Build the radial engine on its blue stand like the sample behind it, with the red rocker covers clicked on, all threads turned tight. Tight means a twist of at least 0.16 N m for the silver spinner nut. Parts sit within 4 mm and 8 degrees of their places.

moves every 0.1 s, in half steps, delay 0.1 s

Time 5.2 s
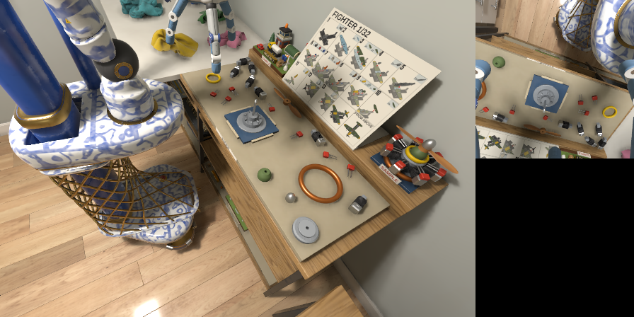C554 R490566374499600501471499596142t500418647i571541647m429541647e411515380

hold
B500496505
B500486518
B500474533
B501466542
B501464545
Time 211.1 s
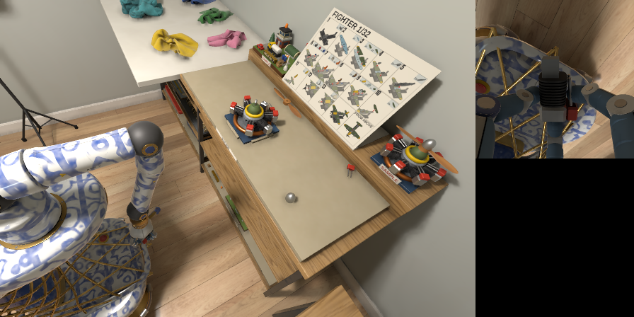C554 R423759331485599492542499409030t500476646i522511646m482511645e451620351

R565420517496516502500
R561418510498518502500
R558416506498520498500t501517492i481485489m514490492
R556412502498520494500
R552410502501522492500
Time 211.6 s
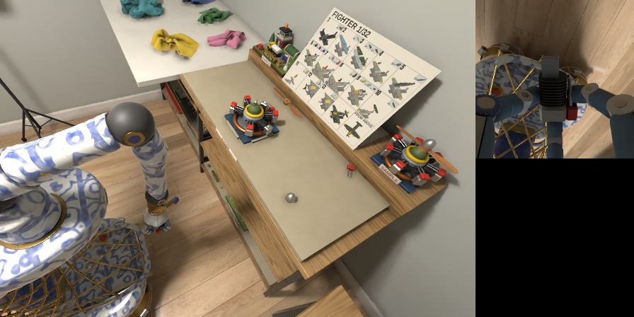C554 R440737335483598492527497404030t500476646i522511646m482511645e451594339

R550410498501522492500e473418452
R549410494500522494500e467422452
R549410490500522494500e461428459
R547410489501522492500e455432463
R547408487501520492500
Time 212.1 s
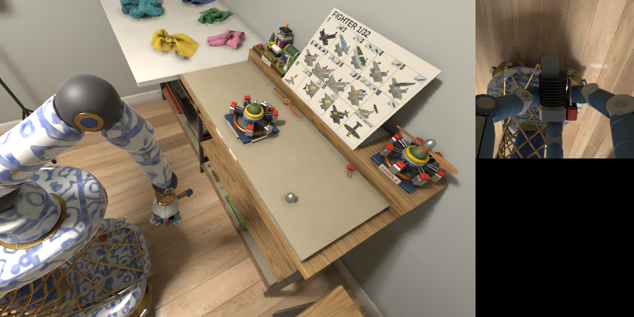C554 R455712334489599495506496400030t500476646i521511646m482510645e442571327

R547410485500520494500t501518492m514491493
R549410486500522496500
R551412484502520496500
R551412482502520496500
R552412480500520496500
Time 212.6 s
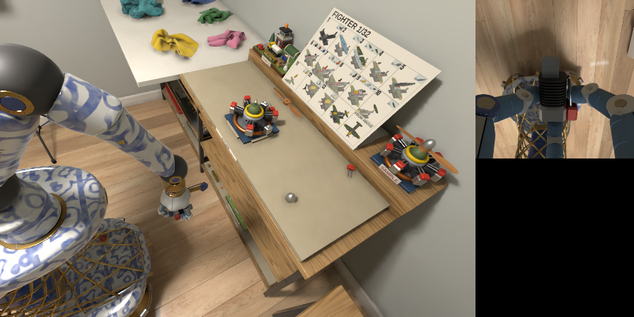C554 R468687330494600498486497401030t500476646i521511646m482510645e429556319

R553414482500520496500
R554414480500520496500t501518491m513491493
R554416478500520496500
R549422482500518496500
R545432483500516498500t501517492m512491494e495496488
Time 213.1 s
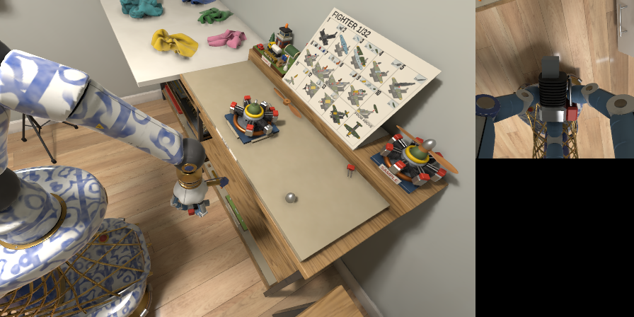C554 R483663325498600500468499405030t500476646i521511646m482510645e421550316

R535448487500512498500
R523466492500508498500
R510484497t501518492
hold
R500500500
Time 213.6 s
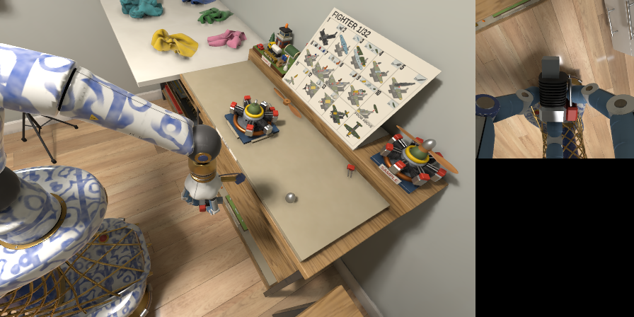C554 R491651322499600500459500409030t500476646i521511646m482510646e420550314

hold
hold
R500492500e500490500
R500478500e500476500
R500462500e500464500
R500452500e496458500
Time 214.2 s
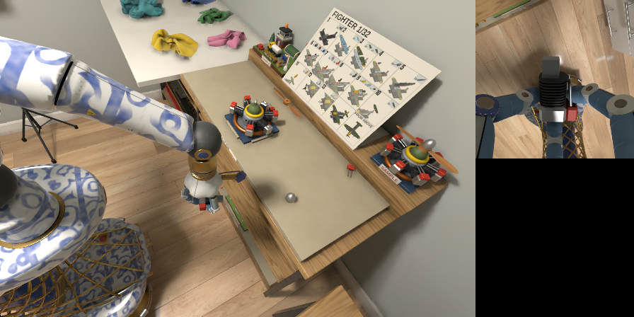C554 R491647322499600500459500409030t500476646i521511646m482510646e420547314

R500448500t501512495i487488493m505495498e496456500
R500452500t501512495e498456500
R500456500t501513494e500458500
R500460500t501514495i486488492m506495497e500460500
R500462500e500460500
